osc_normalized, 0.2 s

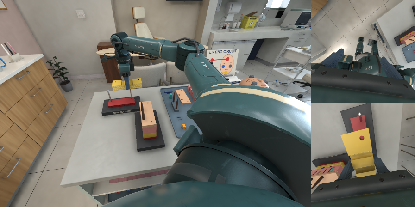R 548 -421 1039, 0 0 -100, 76 -65 0, 56. L 257 130 1388, 0 0 -100, 0 -100 0, 110. Base. Head -52 40. Camera 82 -67 1377, 47 -60 -64, -79 -62 0

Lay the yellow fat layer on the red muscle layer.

[0.087, 0.078, -0.003, 0.009, -0.006, -0.015, 0.24, 0.000, 0.000, 0.000, 0.000, 0.000, 0.000, -1.00, 0.000, 0.000, 0.000, 0.000, 0.000]
